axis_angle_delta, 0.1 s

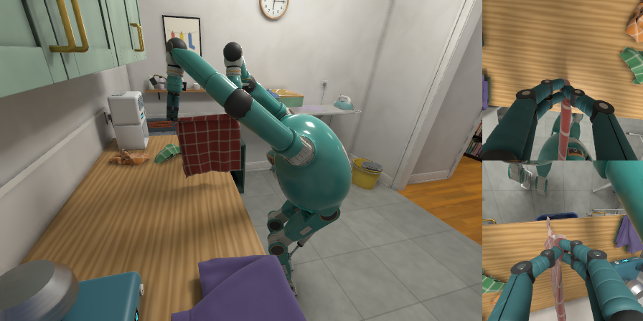R 339 185 1207, -8 23 -97, -34 91 24, 0, tips 0 -9 146, 12 2 147, -12 3 148. L 571 270 1208, 14 12 -98, 36 -93 -7, 0, tips 0 9 146, 12 -5 148, -12 -4 146. Base. Camera 236 1059 1433, 7 -89 -44, -99 -10 3

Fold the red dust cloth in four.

right position: 0.0 0.0 0.0; thumb: 0.0 2.1 -1.1; index: 0.0 -1.7 -0.9; middle: 0.0 -1.7 -0.9
left position: 0.0 0.0 0.0; thumb: 0.0 -2.1 -1.2; index: 0.0 1.8 -0.9; middle: 0.0 1.3 -0.6
base: 0.0 0.0 0.0
